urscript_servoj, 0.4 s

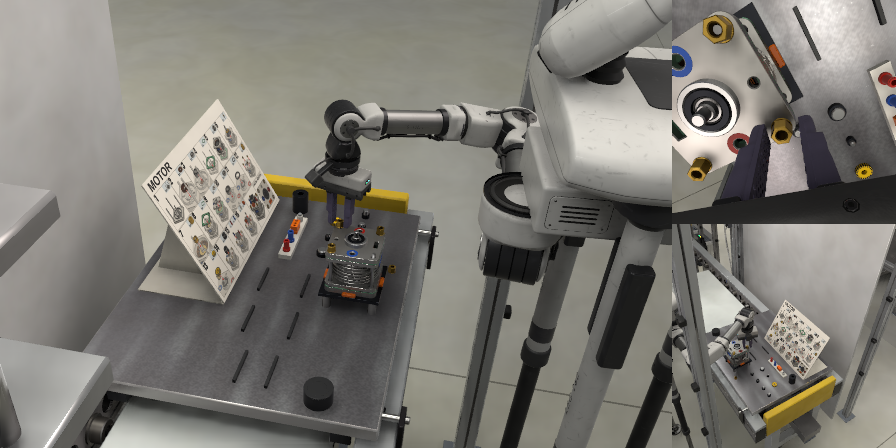R joints 101 94 -79 123 -80 97 -46, 549 -253 159, 0 0 -100, 93 -37 0, 25. Torso joints 684. Base. Camera 451 971 965, 7 -83 -56, -99 -11 3
servoj([1.7609, 1.6475, -1.3789, 2.1399, -1.4044, 1.6905, -0.7970])
rq_move(196)
set_torso([0.684])
set_base([0.000, 0.000, 0.0000])

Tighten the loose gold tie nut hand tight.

servoj([1.7634, 1.6505, -1.3749, 2.1407, -1.4002, 1.6896, -1.7570])
set_torso([0.683])
set_base([0.000, 0.000, 0.0001])
